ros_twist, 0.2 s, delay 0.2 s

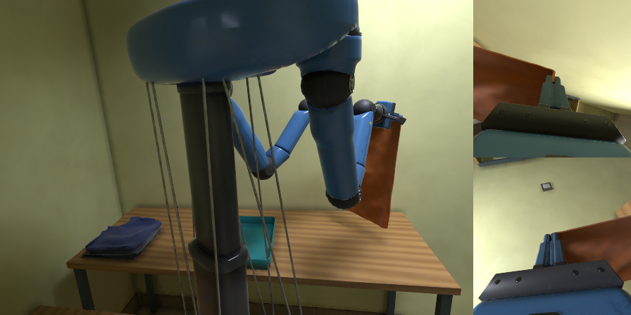R 674 -137 561, 96 -12 -24, -24 5 -97, 3. L 706 118 562, 96 -13 -24, 24 -1 97, 3. Base. Camera -526 -614 746, 61 75 -25, 76 -64 -7

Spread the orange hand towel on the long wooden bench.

right_twist: {linear: {x: 0.085, y: 0.045, z: -0.030}, angular: {x: 0.01, y: -0.01, z: 0.23}}
right_gripper: {position: 0.000}
left_twist: {linear: {x: 0.029, y: 0.058, z: -0.027}, angular: {x: 0.00, y: 0.00, z: 0.22}}
left_gripper: {position: 0.000}
cmd_vel: {linear: {x: 0.000, y: 0.000}, angular: {z: 0.00}}
